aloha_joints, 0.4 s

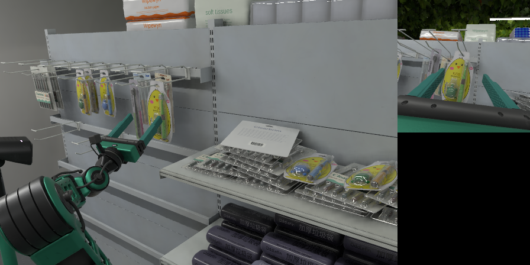R joints -14 -28 52 136 59 -23 38, 573 227 172, 89 21 40, 24 -97 -1, 103. Camera -167 -676 464, 71 64 -29, 66 -75 -6
[-0.249, -0.493, 0.899, 2.380, 1.032, -0.407, 0.671, 0.80]

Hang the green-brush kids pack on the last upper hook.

[-0.334, -0.557, 0.807, 2.416, 0.942, -0.413, 0.640, 0.80]
